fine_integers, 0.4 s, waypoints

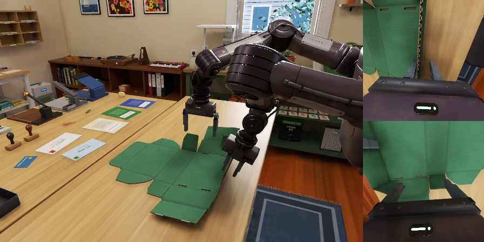R 599 -97 976, 0 0 -100, 100 0 0, 110. L 446 14 899, 32 0 -95, -95 1 -32, 32. Base. Camera 294 760 1416, 38 -83 -40, -91 -41 -1
59942,-9674,97606,22190,22185,28,11000,44614,1390,89938,-20347,20482,-3343,3215,0,0,0

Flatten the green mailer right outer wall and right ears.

62028,-10120,96050,22194,22183,30,10700,44614,1421,90012,-20351,20476,-3388,2806,16,5,4
